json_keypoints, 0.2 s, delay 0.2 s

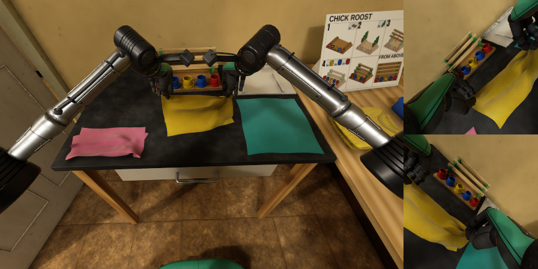R 608 -117 925, 0 -1 -100, 99 13 -1, 0, tips 17 45 122, 20 57 126, 4 55 125, -13 49 122, -28 51 109. L 609 79 925, -1 0 -100, -99 14 1, 0, tips 17 -45 122, 22 -59 126, 4 -57 125, -12 -52 122, -28 -54 110. Base. Head -3 42. Camera 142 -4 1280, 64 -4 -76, -5 -100 1
{"right": {"points": [608.3, -116.5, 1045.3, 597.8, -118.4, 925.3, 617.6, -115.8, 925.2], "thumb": [16.6, 44.7, 121.8], "index": [20.2, 57.0, 126.1], "middle": [3.9, 54.6, 124.8], "ring": [-12.6, 49.2, 121.6], "little": [-27.6, 51.2, 109.3]}, "left": {"points": [609.9, 78.6, 1045.3, 598.6, 80.5, 925.5, 618.4, 77.6, 925.2], "thumb": [16.5, -44.6, 121.9], "index": [21.5, -58.9, 125.5], "middle": [4.0, -57.3, 125.2], "ring": [-12.4, -51.9, 121.8], "little": [-27.7, -54.0, 109.6]}, "base": [0.0, 0.0, 0.000], "head": [-0.052, 0.733]}

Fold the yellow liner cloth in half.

{"right": {"points": [614.6, -115.9, 1081.2, 604.0, -118.0, 961.3, 623.8, -115.3, 961.2], "thumb": [18.6, 65.5, 111.6], "index": [20.0, 37.8, 118.1], "middle": [4.9, 46.6, 121.7], "ring": [-12.6, 48.2, 121.6], "little": [-27.6, 50.1, 109.3]}, "left": {"points": [616.0, 78.6, 1081.4, 604.7, 80.6, 961.5, 624.5, 77.7, 961.3], "thumb": [18.0, -64.7, 111.5], "index": [19.6, -41.8, 118.5], "middle": [4.6, -49.8, 121.6], "ring": [-12.4, -51.8, 121.8], "little": [-27.6, -54.5, 109.6]}, "base": [0.1, 0.0, 0.000]}
